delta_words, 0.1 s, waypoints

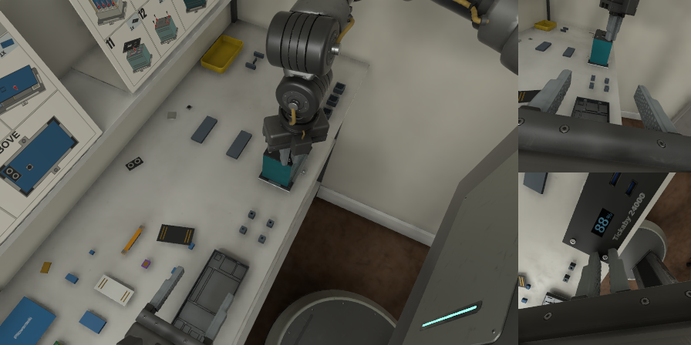R 76 619 404, -2 100 1, 97 1 25, 12. L -79 602 137, 45 14 88, 89 0 -46, 84. Base. Camera 1585, 2 86 51, 100 -2 0

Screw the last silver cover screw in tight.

R away 1 ccw 16 L right 1 B500500500
